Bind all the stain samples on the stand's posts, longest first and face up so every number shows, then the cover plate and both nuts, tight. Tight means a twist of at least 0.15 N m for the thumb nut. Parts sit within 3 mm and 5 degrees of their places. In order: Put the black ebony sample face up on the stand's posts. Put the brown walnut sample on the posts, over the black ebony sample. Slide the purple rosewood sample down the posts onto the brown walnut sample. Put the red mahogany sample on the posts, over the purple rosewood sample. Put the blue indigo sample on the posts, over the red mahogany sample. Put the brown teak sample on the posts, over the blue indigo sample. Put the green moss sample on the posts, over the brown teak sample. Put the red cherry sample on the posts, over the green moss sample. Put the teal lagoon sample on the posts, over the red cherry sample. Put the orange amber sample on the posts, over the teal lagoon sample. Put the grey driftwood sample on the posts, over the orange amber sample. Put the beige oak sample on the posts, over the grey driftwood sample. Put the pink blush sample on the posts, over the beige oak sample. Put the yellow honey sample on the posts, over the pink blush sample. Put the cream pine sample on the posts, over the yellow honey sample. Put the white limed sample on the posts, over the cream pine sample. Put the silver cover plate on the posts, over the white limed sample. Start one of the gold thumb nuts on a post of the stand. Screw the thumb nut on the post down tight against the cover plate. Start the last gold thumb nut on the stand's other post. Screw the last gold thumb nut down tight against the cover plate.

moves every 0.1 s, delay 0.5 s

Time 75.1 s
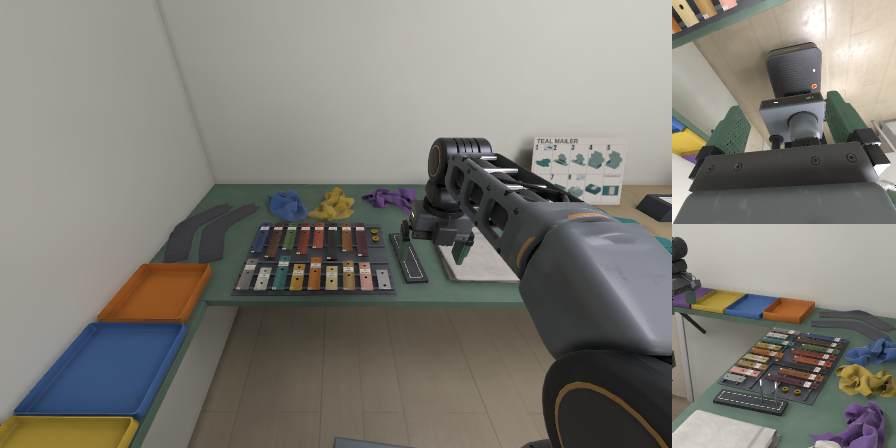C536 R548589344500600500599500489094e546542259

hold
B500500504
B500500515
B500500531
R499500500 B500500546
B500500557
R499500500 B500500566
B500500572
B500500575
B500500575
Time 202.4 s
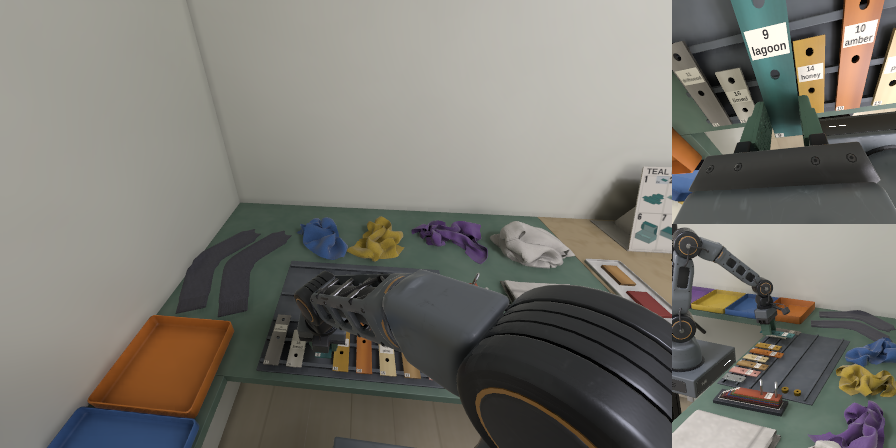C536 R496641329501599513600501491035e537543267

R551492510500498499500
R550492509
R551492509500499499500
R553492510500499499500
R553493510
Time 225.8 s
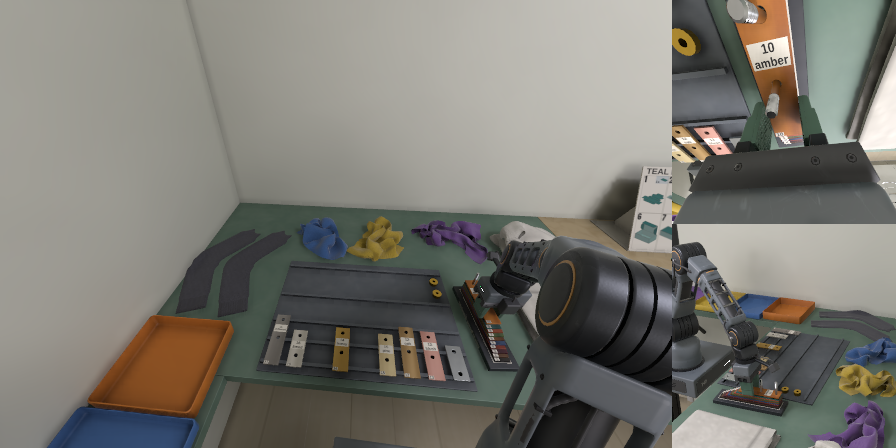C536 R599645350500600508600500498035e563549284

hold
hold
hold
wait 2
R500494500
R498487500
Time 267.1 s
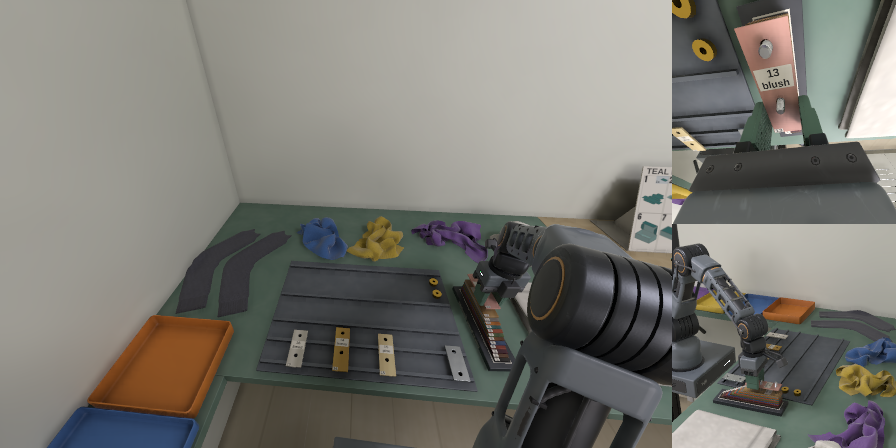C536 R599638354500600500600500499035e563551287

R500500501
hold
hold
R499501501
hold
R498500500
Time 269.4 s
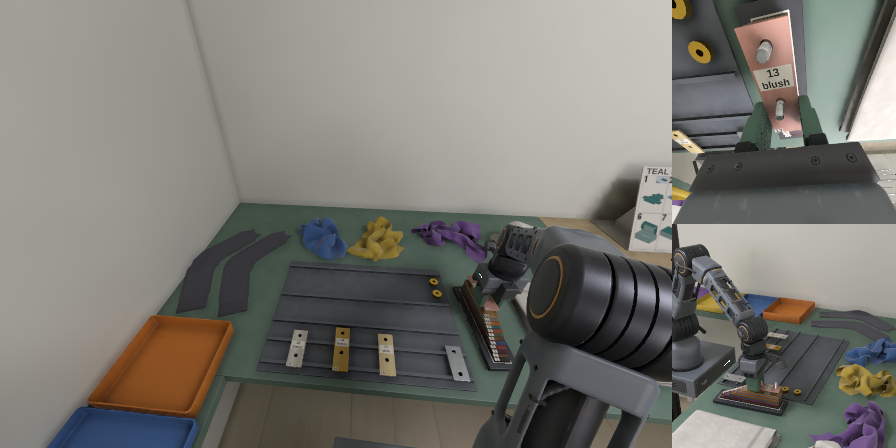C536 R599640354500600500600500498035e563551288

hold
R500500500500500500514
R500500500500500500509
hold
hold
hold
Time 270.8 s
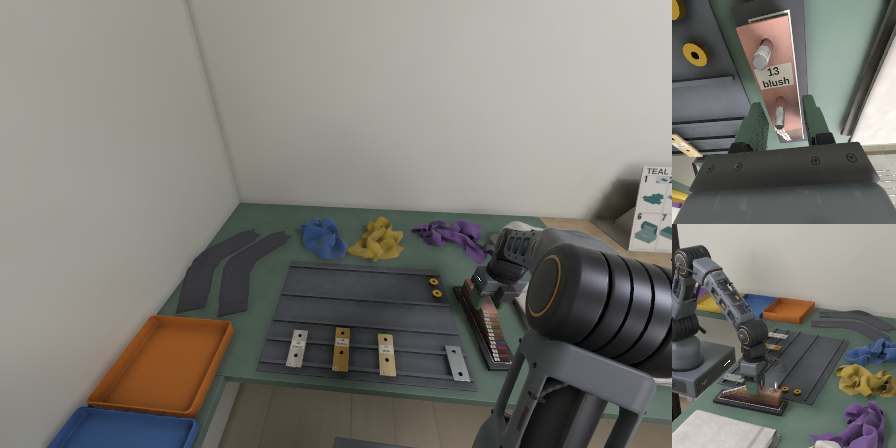C536 R599642354500600500600500498044e564552289

R473482492
R461491488500501500500
R455498487
R452503485
R450504484500501500500
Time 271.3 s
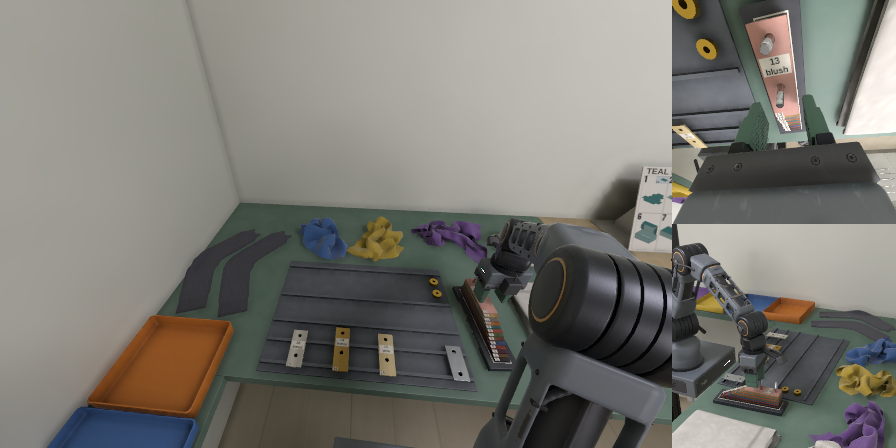C536 R598632354500600500600500498044e560549284

R450505485
R450507487500501501500
R450509487500502501500
R451509486
R450509486499501501500
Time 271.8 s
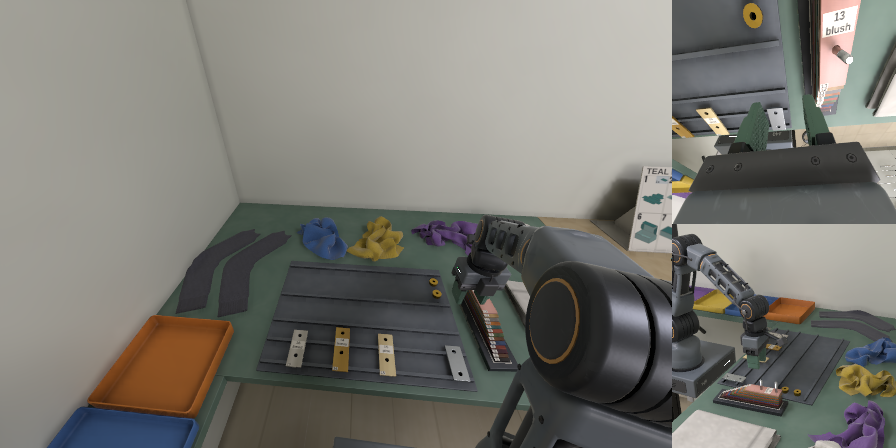C536 R579630348500600501600500498044e553545275

R449508487499501501500
R449509487
R450509486500501500500
R450510486500502501500
R450511485
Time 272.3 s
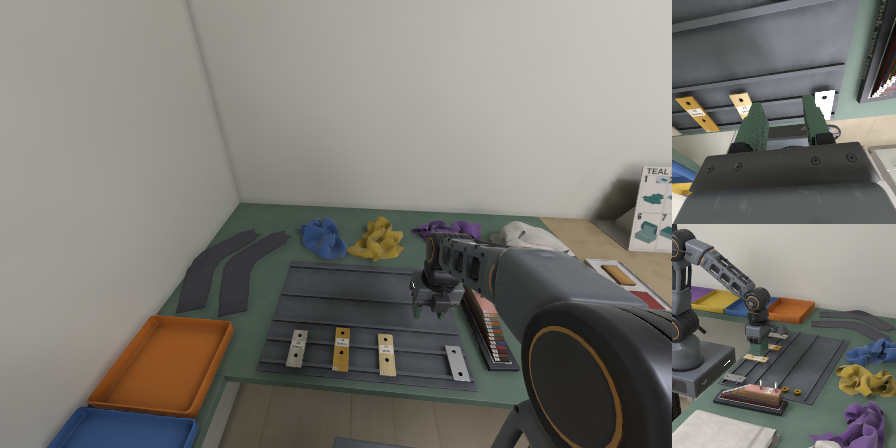C536 R553633341501600501600500495044e546543266

R453511486500501501500
R458512488
R467515491
R475517493
R485517496
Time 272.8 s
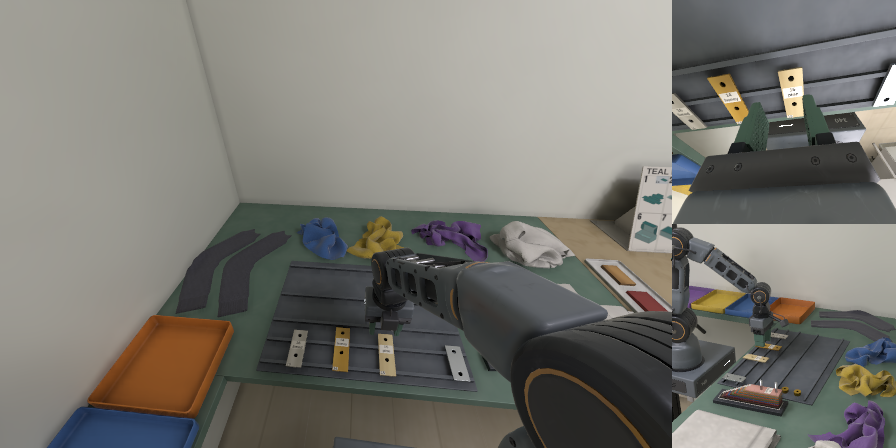C536 R526638333501600500600499493044e543542264

R493513498
R497507499
hold
hold
hold
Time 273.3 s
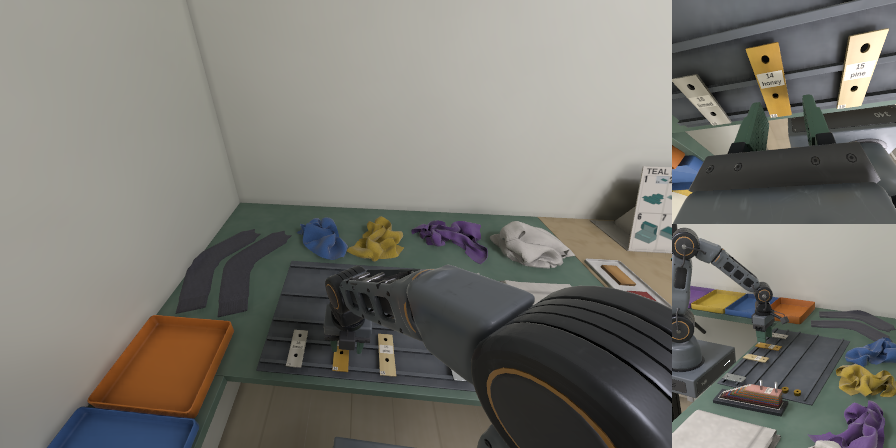C536 R506645327500600500600500492044e538543268

R501504500
R500507500500501500500
R500509500
R500509500
R500509500
R500508500
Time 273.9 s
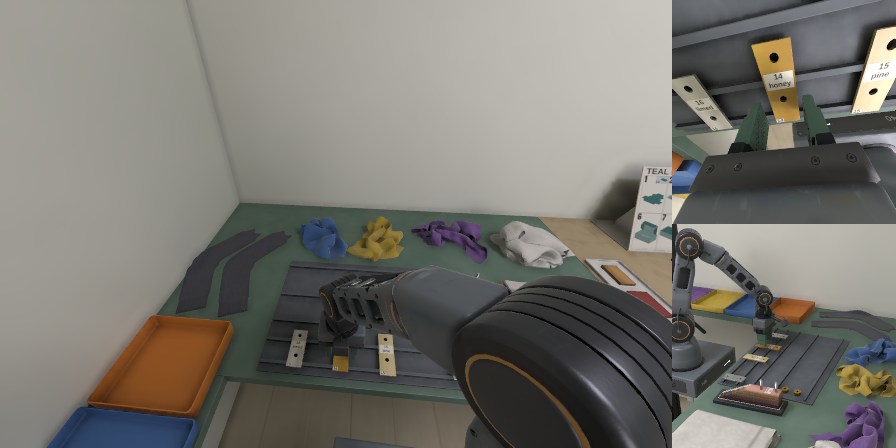C536 R504649327500600500600500492044e537544271

R500505500
R500503499
hold
hold
R500500500500500500492
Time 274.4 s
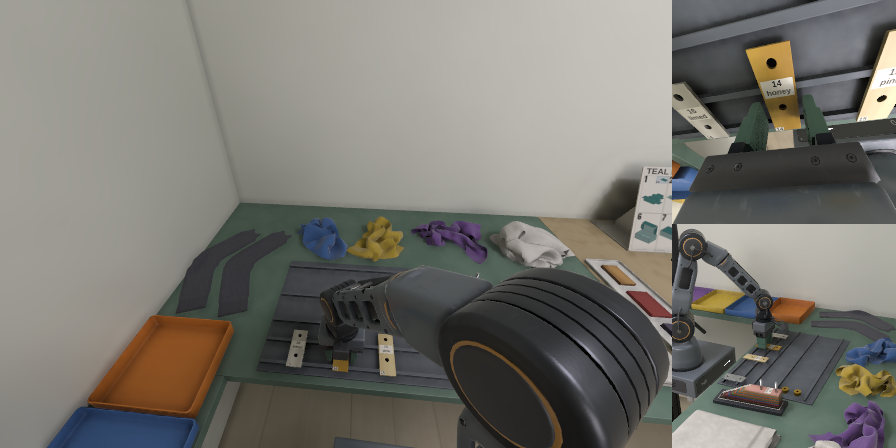C536 R504653327500600500600500491044e535545274

hold
R500500500500500500492
hold
R500500500500500500492
R500500500500500500492
hold
R501500500500500500492
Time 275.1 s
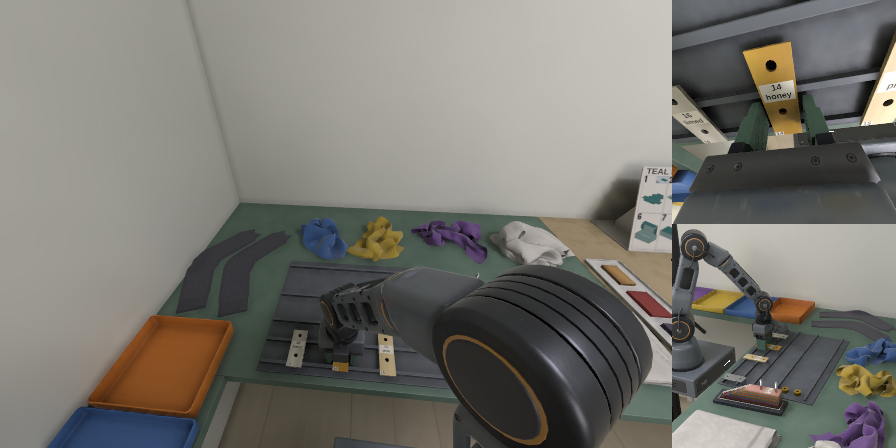C536 R504655326500600500600500491044e534545275

hold
hold
hold
R500494501
R500488501
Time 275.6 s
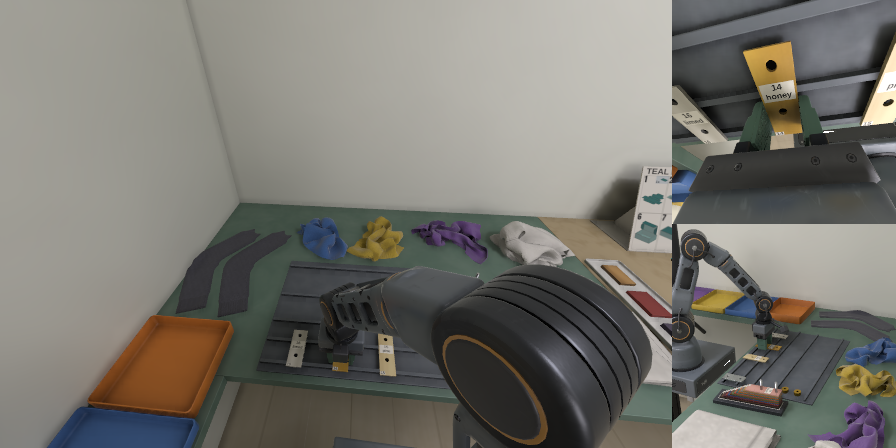C536 R504655326500600500600500491035e534545275

R501480500
R503476501
R512473504
R523474507
R536479511500499500500
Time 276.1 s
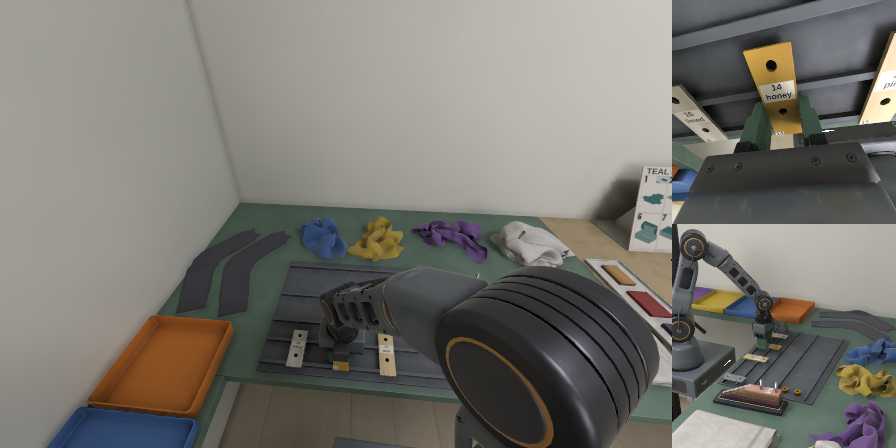C536 R504653327500600500600500491035e535545274

R545485515
R550489518500499499500
R551490518500498499500
R549490516
R548490515500499499500
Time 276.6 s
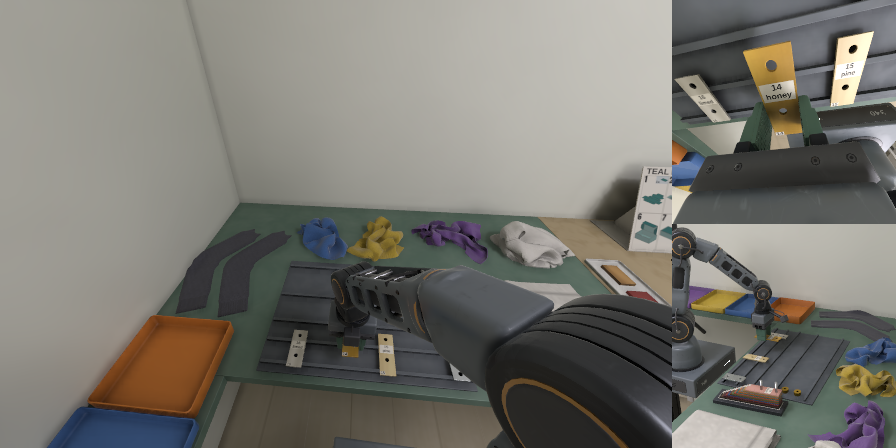C536 R511640329499600500600501491035e540543266

R548490516500499499500
R550491518500498499500
R551493518
R550494518500499499500
R550496517500499499500
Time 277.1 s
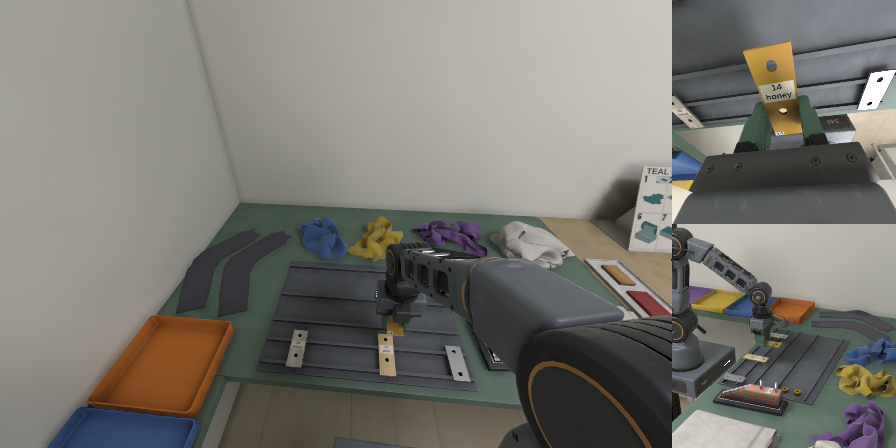C536 R537634337499600500600501494035e544542264

R551497516501498499500
R550499515
R550500515500499499500
R546500515
R542500514
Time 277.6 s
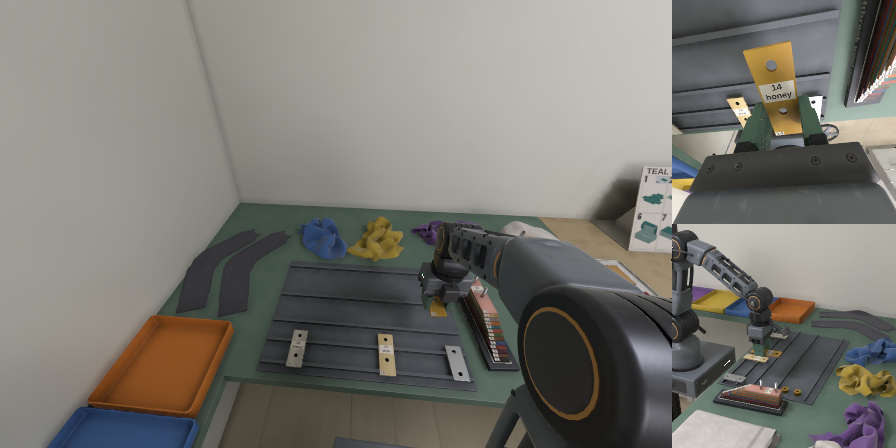C536 R563630346499600500600501496035e548543270

R535501511
R527503509
R517506506
R509507504
R504506502
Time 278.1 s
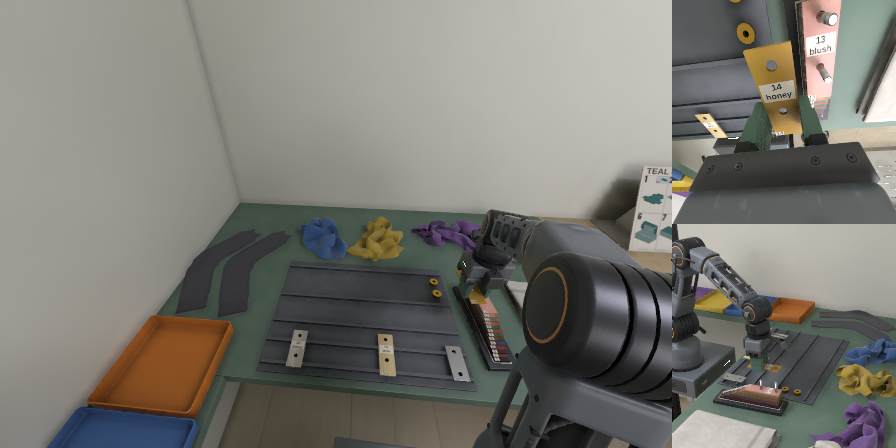C536 R588629354500600500600500498035e556547281

R501504501
hold
hold
hold
R501501500
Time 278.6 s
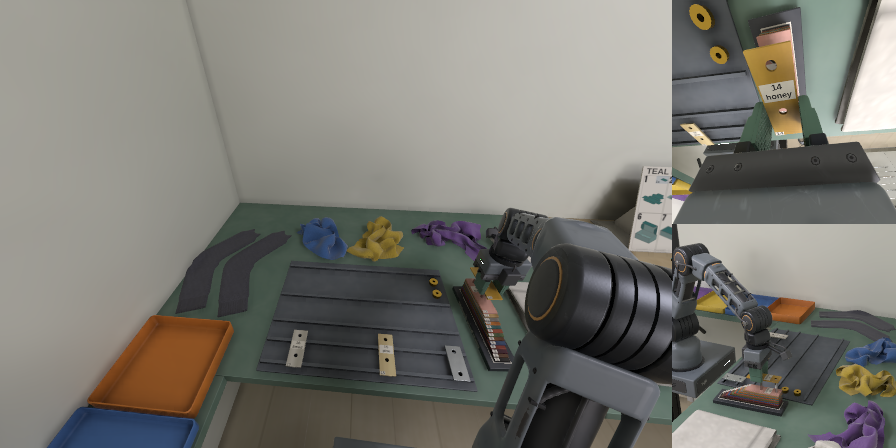C536 R599631357500600500600500498035e562550287

R501502500
R501503500
R500503500
R500504500
R500504500
R500505501
R500506501
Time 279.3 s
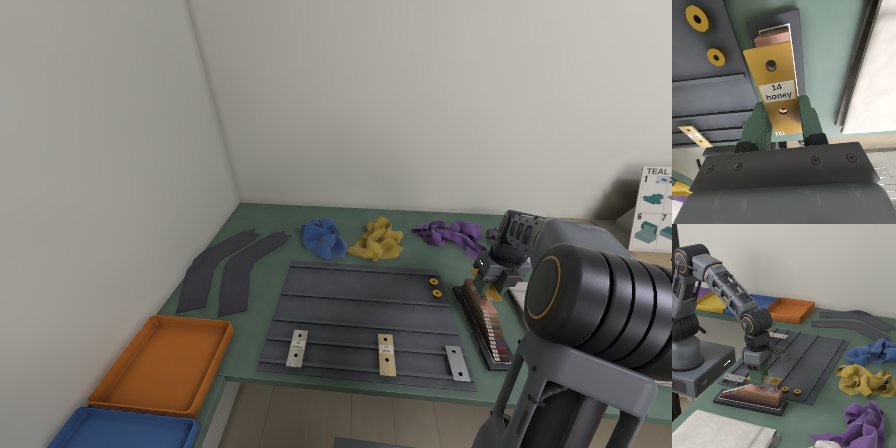C536 R599633358500600500600500498035e562551288

R500507501
R501506501
R501505500
R500504500
hold
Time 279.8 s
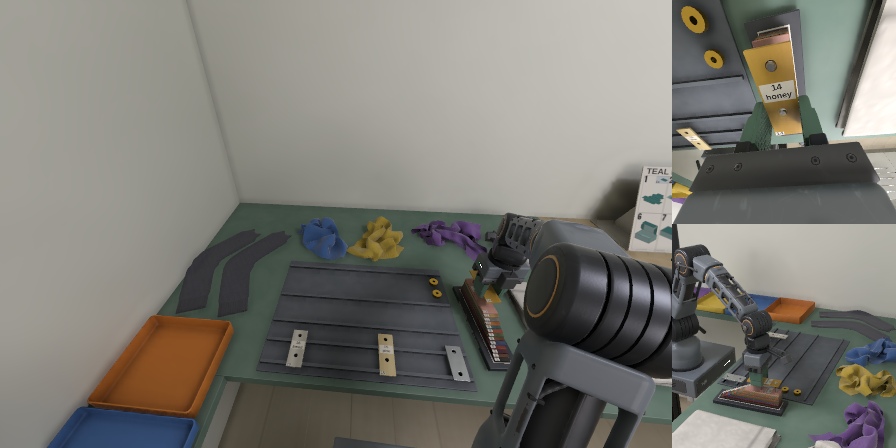C536 R599635358500600500600500498035e563551289

hold
hold
hold
R500501500
hold
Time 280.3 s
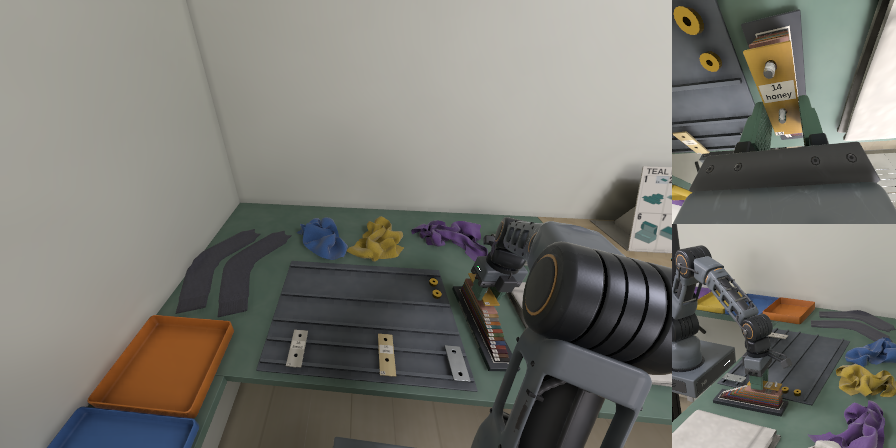C536 R599637358500600500600500498035e563552289

R500501499
hold
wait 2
R500500501
hold
hold
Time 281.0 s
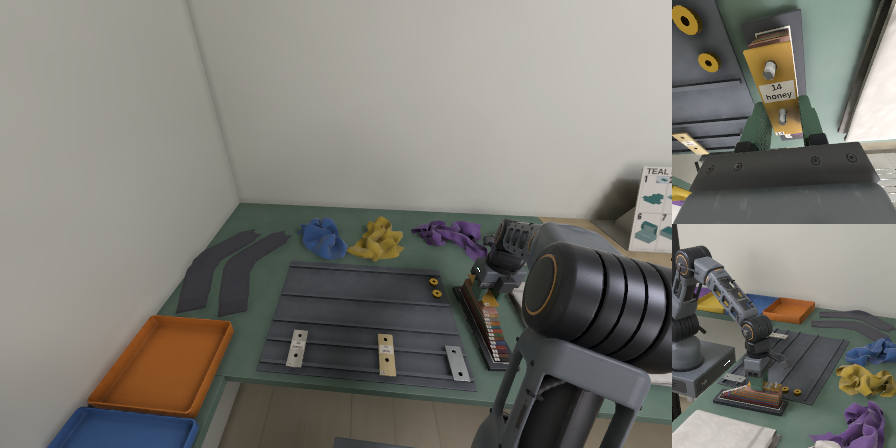C536 R599638357500600500600500498035e563552290

R499500500
hold
R499501500
R499501499
hold
R500500499
R500501500
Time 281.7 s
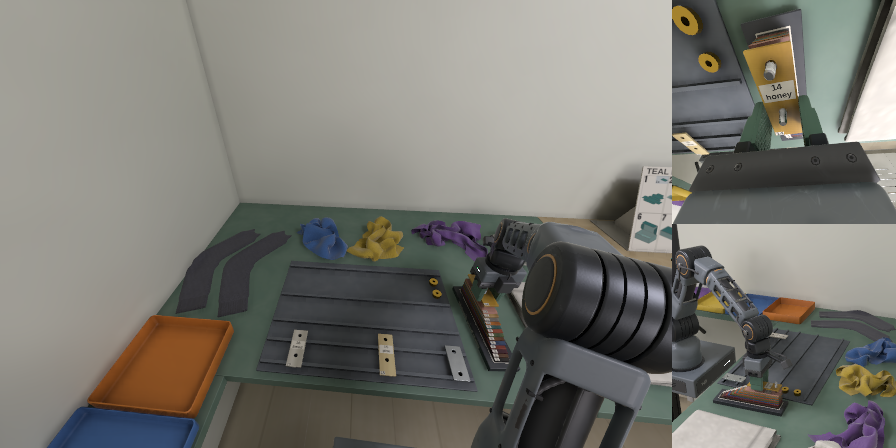C536 R599638358500600500600500498035e563552290

hold
R499501501
hold
hold
R500502500
R500503500
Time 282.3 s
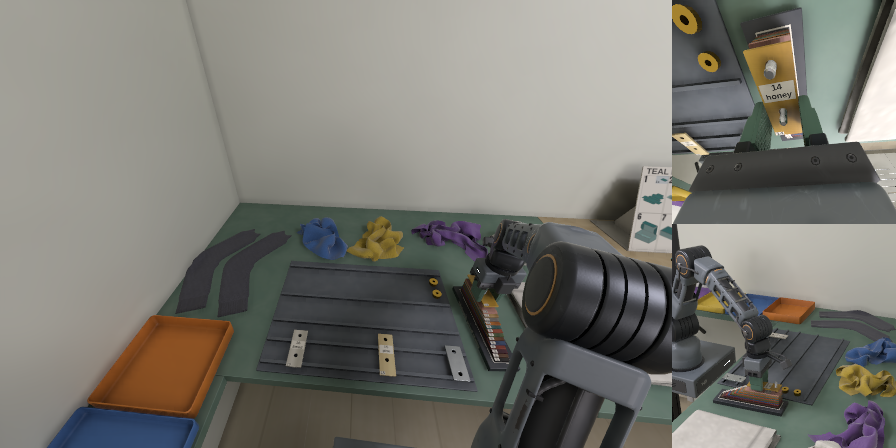C536 R599638357500600500600500498035e563552290

R500504500
R501504500
R501504500
R500503500
R500502500
hold
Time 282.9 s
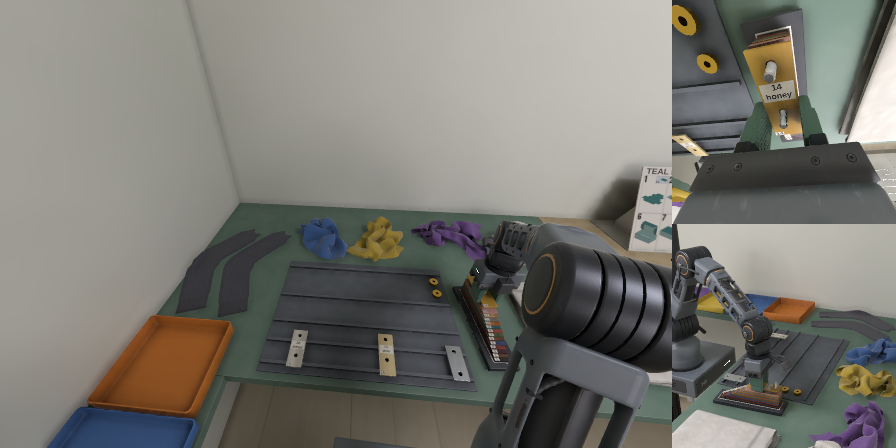C536 R599639358500600500600500498035e564552290

hold
R500500500500500500514
R500500500500499500509
hold
hold
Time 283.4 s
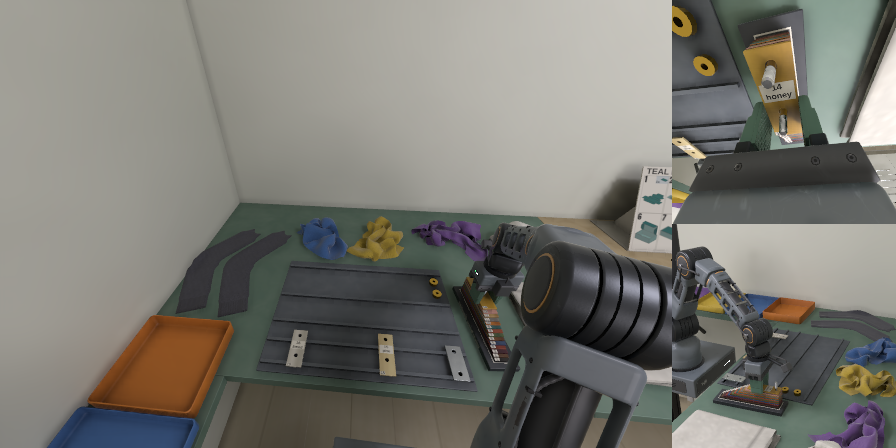C536 R599641358500600500600500498035e564553291

hold
hold
hold
hold
R500494500
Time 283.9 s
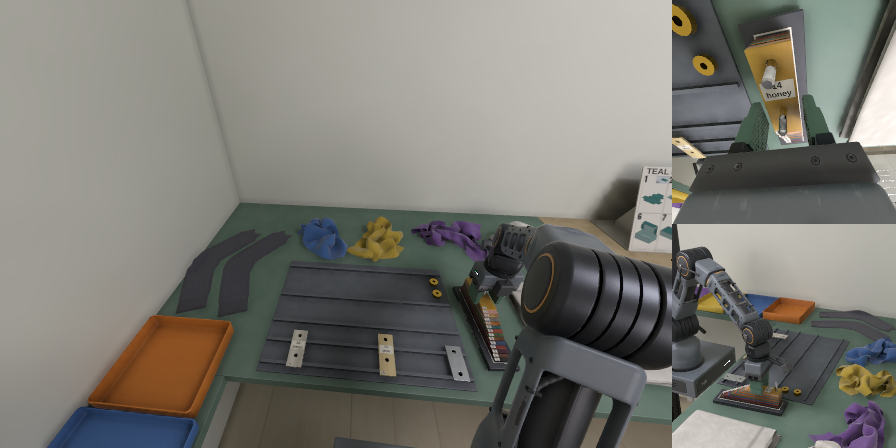C536 R599641358500600500600500499044e564553291

R500488500
R499480499
R497476498
R486477493
R473482487
R463491481500501500500
R459500479500502500500
R456506478
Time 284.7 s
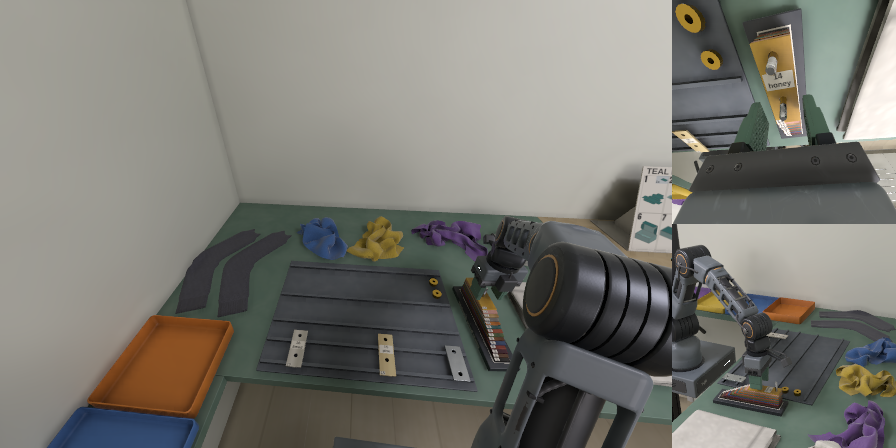C536 R599634357500600500600500499044e562551288

R455509478500501501500
R455511478500502501500
R455512478
R454513479499502500500
R453513479
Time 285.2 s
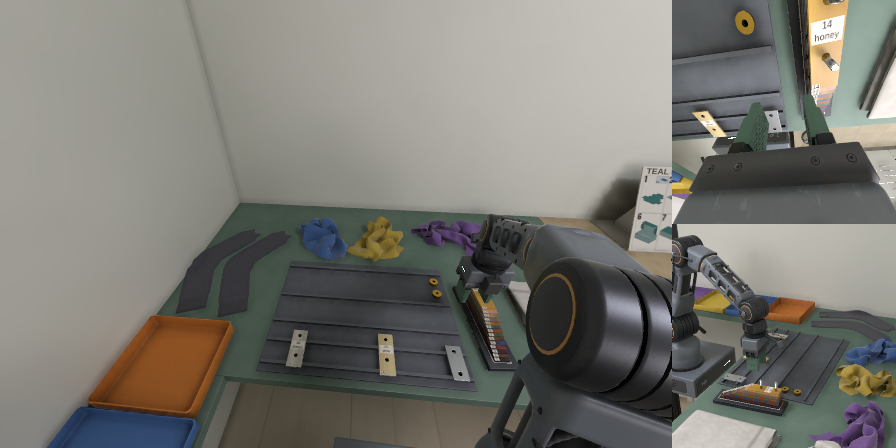C536 R582630349501600501600499497044e555546278

R455513478500501501500
R457512477500501501500
R458512478500502501500
R460512480
R468514484
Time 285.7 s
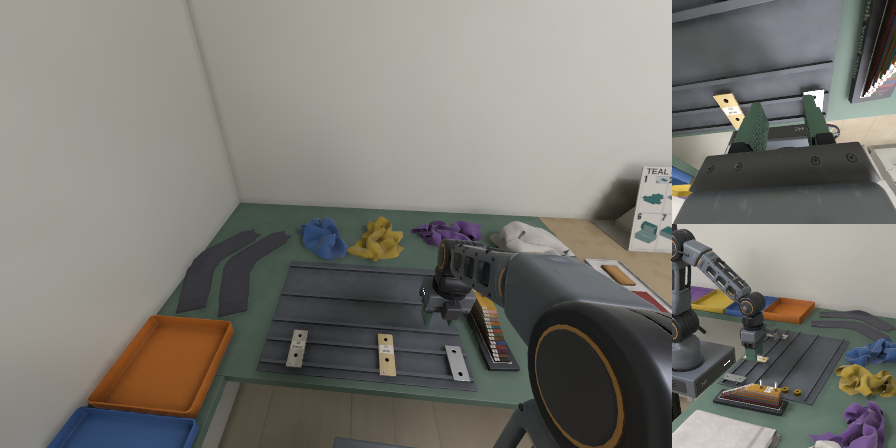C536 R558636337501600500600499494044e547543266

R477516489
R487517495
R494514499
R499508500
hold
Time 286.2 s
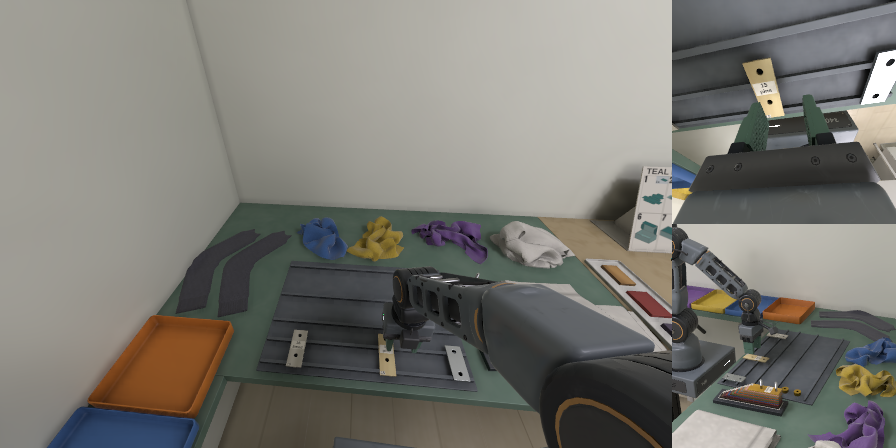C536 R536642326500600501600500492044e545542259

R500500500
hold
hold
hold
R500503501
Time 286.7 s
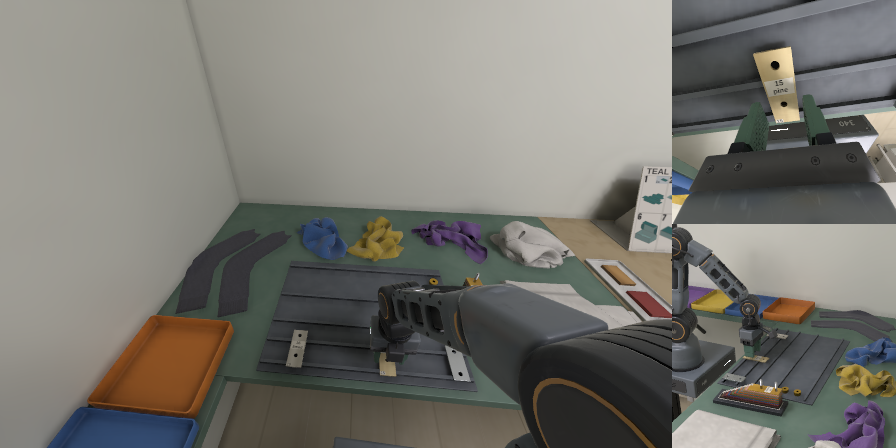C536 R531649324500600500600500492044e544542262

R499506501
R499508501499501500500
R500509500
R501508501500500500500
R500507501
R500505501
hold
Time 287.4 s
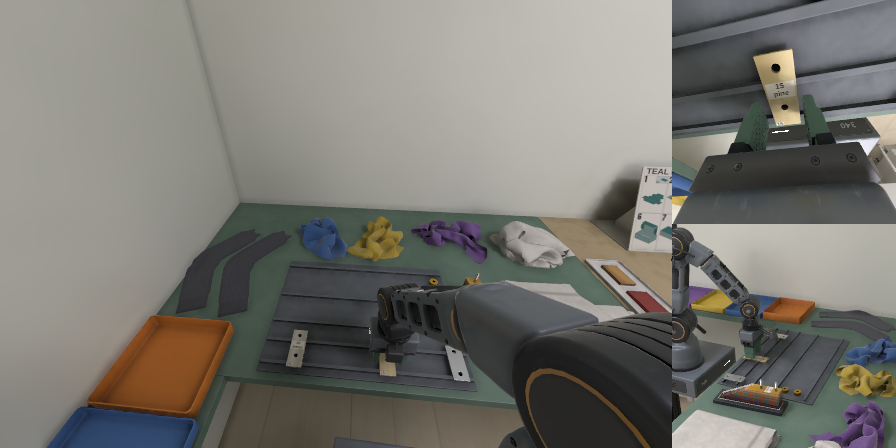C536 R531651324500600500600500492044e544542264

R501501499
R500500499500500500492
R500500500
R500500500500500500492
hold
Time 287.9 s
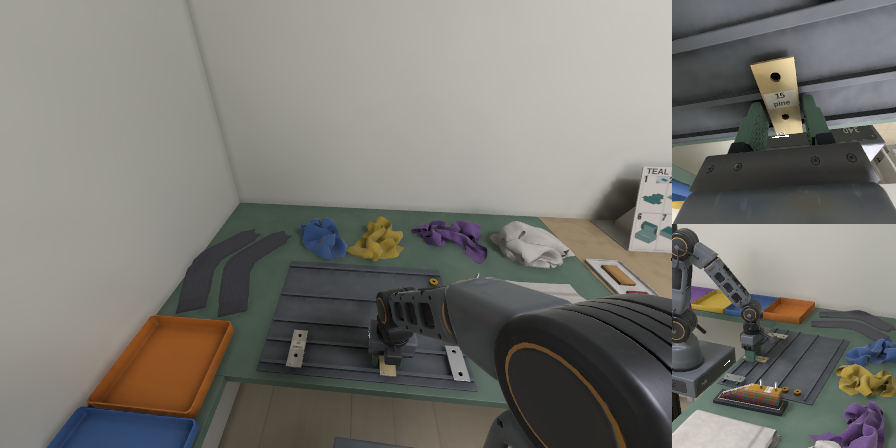C536 R531654325500600500600500491044e543543268

hold
R500500500500500500492
hold
R500500500500500500492
hold
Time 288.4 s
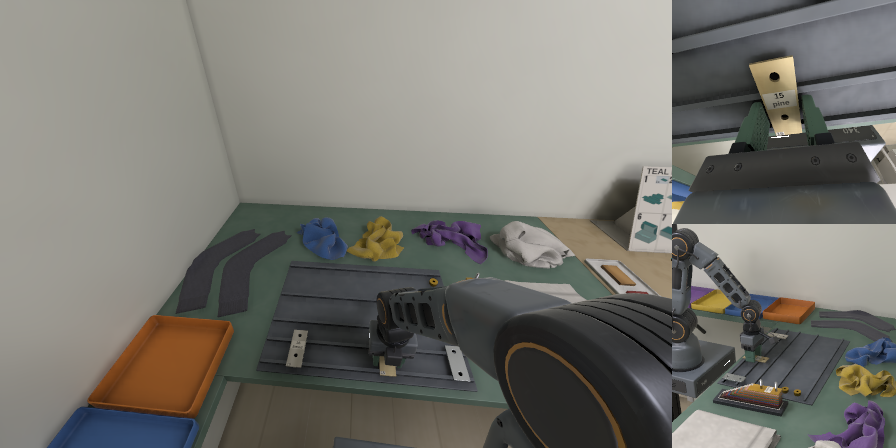C536 R531655325500600500600500491038e543543268

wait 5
R500494500
R500488501
R502481501
R506476503
R513472505
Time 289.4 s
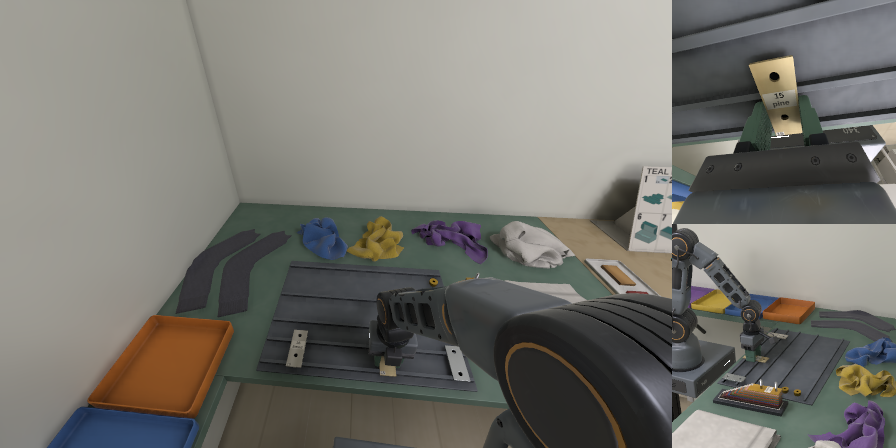C536 R531655325500600500600500491035e543543268

R520472509
R530476517500499500500
R539482523500498499500
R546486524500498499500
R548488522
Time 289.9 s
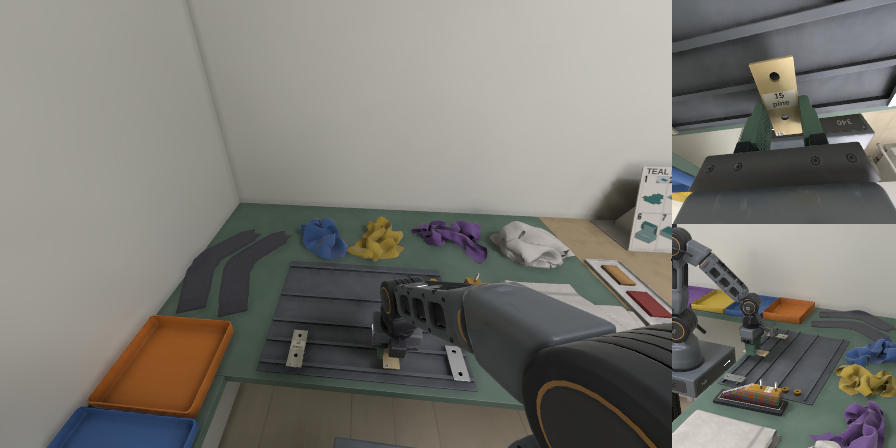C536 R533646325500600500600500491035e544542262

R547488523500499499500
R546488525500498499500
R546490526
R547492527500498500500
R547495525
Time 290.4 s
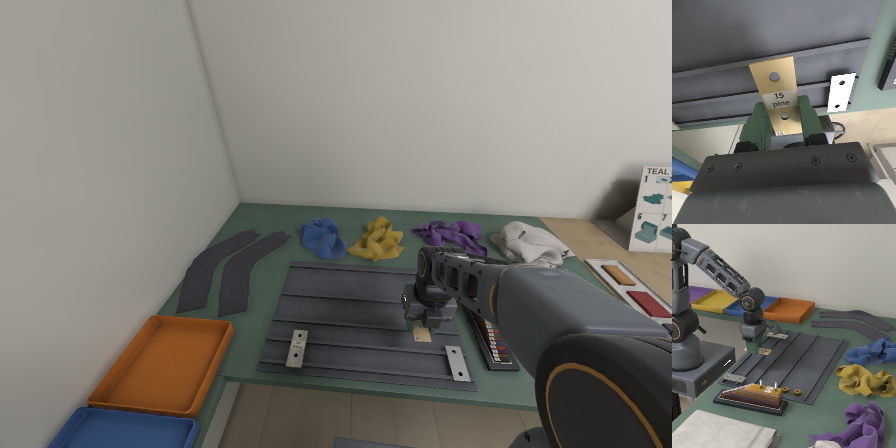C536 R552635335499600500600501494035e546542261

R546498523500499499500
R542500522
R537501522501499499500
R531502518
R526503514
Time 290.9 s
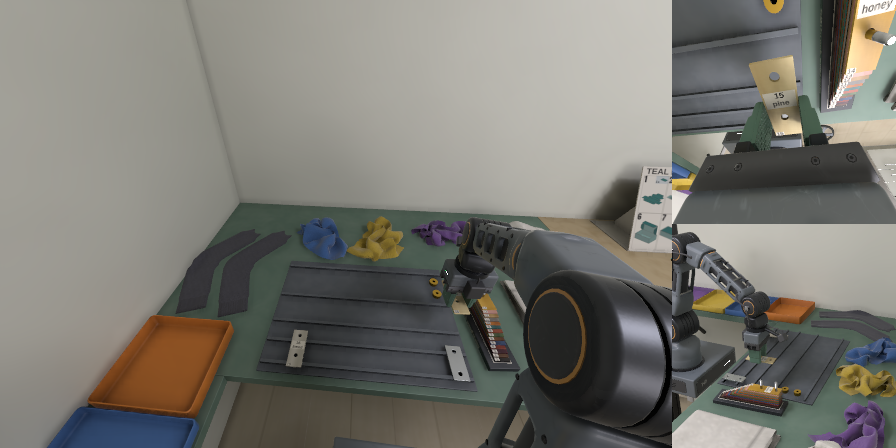C536 R576629348499600500600501497035e551544274

R517506509
R508508505
R502506501
R500504500
hold
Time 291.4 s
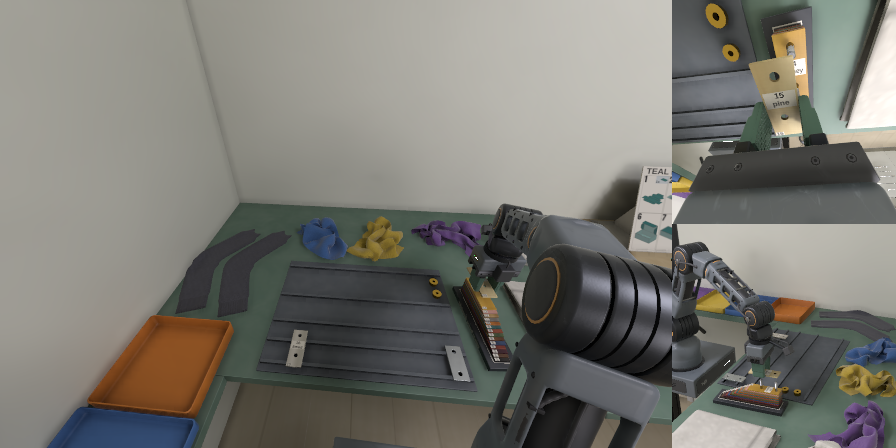C536 R596629359500600500600500498035e560550286

hold
R500501500
hold
hold
hold
